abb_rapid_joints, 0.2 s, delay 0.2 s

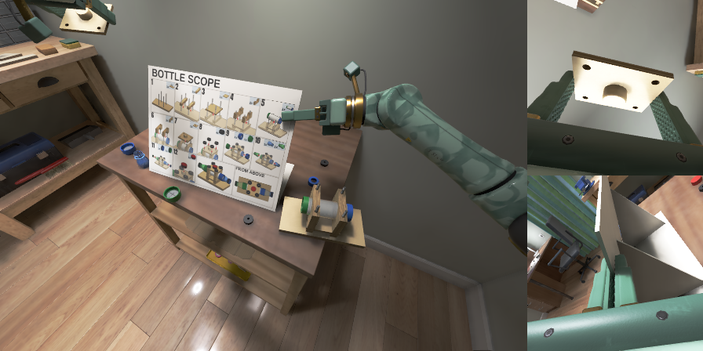R joints 78 36 -56 90 133 -52 -8, 621 -29 976, 19 96 -22, 82 -28 -50, 3. L joints 145 54 -115 82 95 -63 51, 720 400 1139, 83 9 -55, -5 100 8, 85. Torso joints 191. Base. Head 3 48. Camera 214 4 1221, 67 3 -74, 5 -100 0
T_ROB_R: MoveAbsJ [78.1,35.8,-56.5,89.5,133.5,-51.8,-7.5], vmax, fine, tool0;
T_ROB_R: g_MoveTo 2.8;
T_ROB_L: MoveAbsJ [145.4,53.8,-115.1,82.3,95.5,-62.9,51.0], vmax, fine, tool0;
T_ROB_L: g_MoveTo 85.0;
Set_torso [190.5];
Set_base [0.0,0.0,0.0];
Set_head [3.0,47.7];

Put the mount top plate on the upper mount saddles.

T_ROB_R: MoveAbsJ [78.9,34.0,-54.9,82.7,135.6,-55.2,-9.6], vmax, fine, tool0;
T_ROB_R: g_MoveTo 0.0;
T_ROB_L: g_MoveTo 75.0;
